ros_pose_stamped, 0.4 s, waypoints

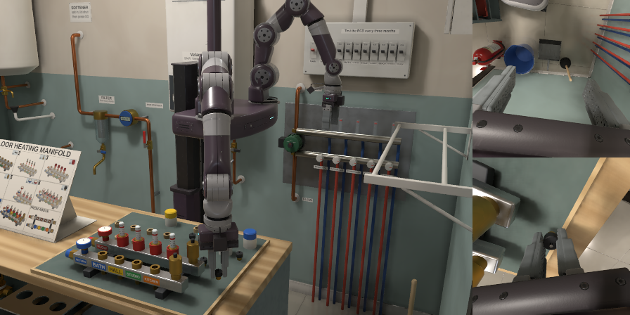R 323 -588 923, 0 -1 -100, 77 64 0, 19. L 324 256 1153, 0 0 -100, 0 100 0, 94. Base. Camera 847 -1416 1505, -48 83 -28, 87 50 0
right_pose: {position: {x: 0.3230, y: -0.5877, z: 0.9229}, orientation: {x: 0.424, y: 0.906, z: -0.002, w: 0.003}}
right_gripper: {position: 0.0194}
left_pose: {position: {x: 0.3240, y: 0.2561, z: 1.1533}, orientation: {x: 0.000, y: -1.000, z: -0.001, w: 0.001}}
left_gripper: {position: 0.0940}
base: {forward: 0.0000, left: 0.0000, turn_left: 0.000}

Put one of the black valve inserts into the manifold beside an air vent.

right_pose: {position: {x: 0.2713, y: -0.6183, z: 0.9949}, orientation: {x: 0.497, y: 0.868, z: -0.002, w: -0.001}}
right_gripper: {position: 0.0000}
left_pose: {position: {x: 0.3237, y: 0.2567, z: 1.1533}, orientation: {x: 0.000, y: -1.000, z: 0.000, w: 0.001}}
base: {forward: 0.0001, left: 0.0000, turn_left: 0.000}
